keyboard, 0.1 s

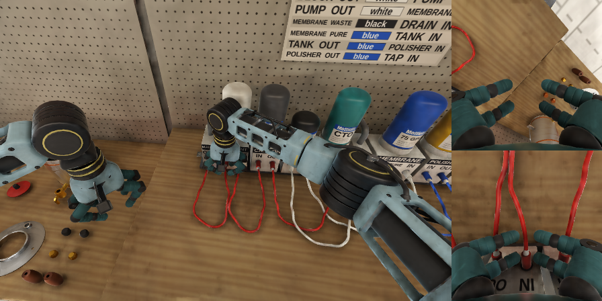R -1 520 424, 0 100 3, -99 0 11, 17, tips 19 -17 109, 19 17 109, -19 17 109, -19 -17 109. L -240 419 240, 0 100 0, -83 0 -56, 37, tips 19 27 111, 19 -26 110, -19 -26 110, -19 26 110. Base. Head 0 45. Camera 566, 0 71 71, 100 0 0

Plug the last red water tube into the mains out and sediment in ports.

R> r10 s2 z4 thumb 0 -3 0 index 0 1 0 middle 0 3 0 ring 0 -1 0
